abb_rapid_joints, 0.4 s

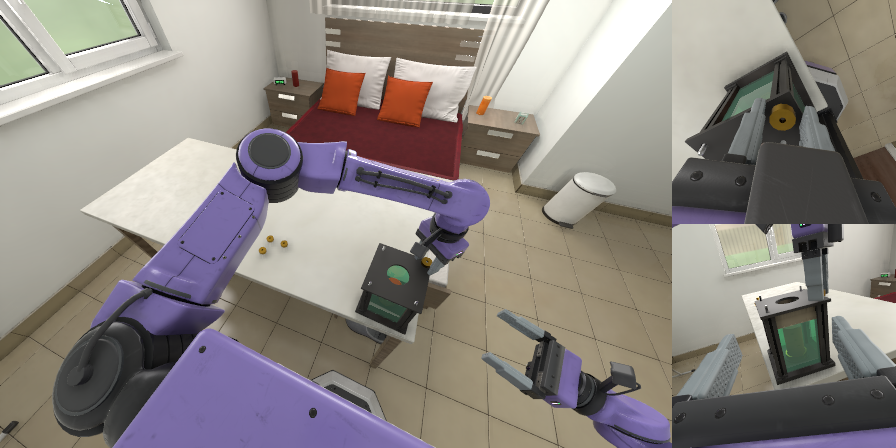R joints 124 112 23 121 151 65 -136, 356 -228 189, 28 96 4, 96 -28 0, 94. L joints 107 4 71 82 -43 -90 59, 474 -66 188, -1 -1 -100, -64 -77 2, 39. Torso joints 759. Base. Camera 120 30 689, 58 25 -77, 39 -92 0
T_ROB_R: MoveAbsJ [124.2,111.7,23.4,121.1,150.9,65.2,-135.7], vmax, fine, tool0;
T_ROB_R: g_MoveTo 94.0;
T_ROB_L: MoveAbsJ [106.6,4.1,71.3,81.7,-43.0,-90.1,58.7], vmax, fine, tool0;
T_ROB_L: g_MoveTo 38.6;
Set_torso [758.9];
Set_base [0.0,0.0,0.0];

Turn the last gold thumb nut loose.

T_ROB_R: MoveAbsJ [124.2,111.7,23.3,121.0,150.9,65.3,-135.9], vmax, fine, tool0;
T_ROB_L: MoveAbsJ [98.5,6.1,80.4,81.7,-49.2,-99.1,64.6], vmax, fine, tool0;
Set_base [0.2,-0.1,0.0];
